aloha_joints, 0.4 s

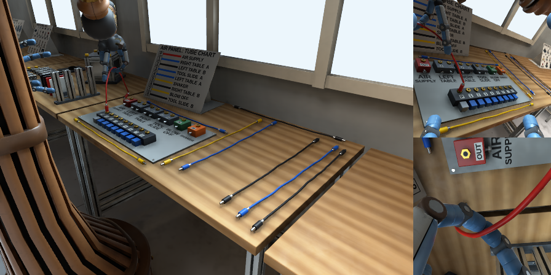R joints -50 29 -10 71 4 -97 -69, 454 322 168, 3 2 -100, -63 78 0, 0, tips 0 -7 163, 132 0 169, 0 7 163, -131 0 169. L joints 13 -56 33 98 126 -90 33, 123 298 244, 84 -55 2, -19 -26 95, 195, tips 0 110 179, 110 0 179, 0 -109 179, -109 0 179. Torso joints 622. Camera -220 -1006 505, 63 64 -44, 72 -70 0
[0.229, -0.974, 0.574, 1.710, 2.196, -1.566, 0.584, 1.00, 0.000, 0.110, 0.179, 0.110, 0.000, 0.179, 0.000, -0.109, 0.179, -0.109, 0.000, 0.179, -0.875, 0.500, -0.179, 1.235, 0.075, -1.692, -1.208, 0.00, 0.000, -0.007, 0.163, 0.132, 0.000, 0.169, 0.000, 0.007, 0.163, -0.131, 0.000, 0.169, 0.622]

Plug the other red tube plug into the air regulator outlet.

[0.229, -0.974, 0.574, 1.710, 2.195, -1.566, 0.584, 1.00, 0.000, 0.110, 0.179, 0.110, 0.000, 0.179, 0.000, -0.110, 0.179, -0.110, 0.000, 0.179, -0.866, 0.480, -0.174, 1.321, 0.091, -1.753, -1.211, 0.00, 0.000, -0.005, 0.162, 0.132, 0.000, 0.169, 0.000, 0.003, 0.160, -0.131, 0.000, 0.169, 0.622]
